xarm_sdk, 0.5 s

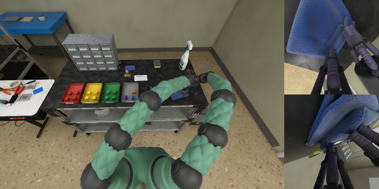R 667 -343 49, 25 74 -62, -96 29 -3, 7. L 594 -357 48, 33 -23 -91, 91 -19 38, 8. Camera 49 -7 790, 57 -1 -82, -3 -100 0
right.set_servo_cartesian([667.0, -342.7, 49.4, -177.0, 51.3, -104.8])
right.set_gripper_position(59)
left.set_servo_cartesian([594.0, -356.8, 47.8, 157.6, 8.5, 74.9])
left.set_gripper_position(71)

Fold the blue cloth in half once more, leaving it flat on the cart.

right.set_servo_cartesian([677.1, -344.4, 53.9, -177.0, 51.4, -104.9])
right.set_gripper_position(330)
left.set_servo_cartesian([584.3, -375.3, 41.9, 157.3, 8.8, 74.9])
left.set_gripper_position(330)
